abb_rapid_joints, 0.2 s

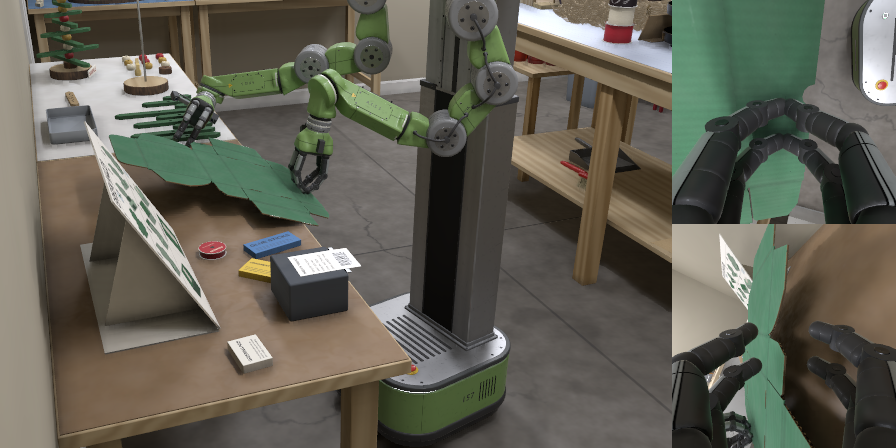R joints 42 -6 71 15 115 -108 84, 576 -311 921, 65 74 -17, 29 -46 -84, 44, tips 18 -30 147, 18 30 147, -18 30 147, -18 -30 147. L joints -37 -23 49 91 42 -130 69, 402 -17 827, 24 -6 -97, -94 22 -24, 0, tips 18 5 146, 18 -4 146, -18 -5 146, -18 4 146. Torso joints 670. Base. Camera 1359 1527 1574, -51 -75 -42, -83 56 1
T_ROB_R: MoveAbsJ [41.9,-6.1,71.4,15.3,114.5,-107.7,83.5], vmax, fine, tool0;
T_ROB_R: g_MoveTo 43.6;
T_ROB_R: Set_thumb [18.4,-29.8,146.8];
T_ROB_R: Set_index [18.4,29.8,146.5];
T_ROB_R: Set_middle [-18.4,29.9,146.8];
T_ROB_R: Set_ring [-18.4,-29.7,146.6];
T_ROB_L: MoveAbsJ [-37.3,-23.2,49.3,90.7,41.5,-130.4,69.4], vmax, fine, tool0;
T_ROB_L: g_MoveTo 0.0;
T_ROB_L: Set_thumb [18.4,5.1,145.6];
T_ROB_L: Set_index [18.4,-3.9,146.4];
T_ROB_L: Set_middle [-18.4,-4.8,146.5];
T_ROB_L: Set_ring [-18.4,4.1,146.1];
Set_torso [670.0];
Set_base [0.0,0.0,0.0];

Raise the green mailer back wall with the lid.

T_ROB_R: MoveAbsJ [41.3,-5.2,70.0,14.8,115.0,-107.4,82.7], vmax, fine, tool0;
T_ROB_R: Set_thumb [18.4,-29.9,146.8];
T_ROB_R: Set_index [18.4,29.9,146.4];
T_ROB_R: Set_middle [-18.4,30.0,146.7];
T_ROB_R: Set_ring [-18.4,-29.8,146.5];
T_ROB_L: MoveAbsJ [-37.1,-22.8,48.1,90.5,40.5,-128.7,68.2], vmax, fine, tool0;
T_ROB_L: Set_thumb [18.4,-23.1,125.5];
T_ROB_L: Set_index [18.4,37.1,112.4];
T_ROB_L: Set_middle [-18.4,37.1,112.5];
T_ROB_L: Set_ring [-18.4,-37.0,112.9];
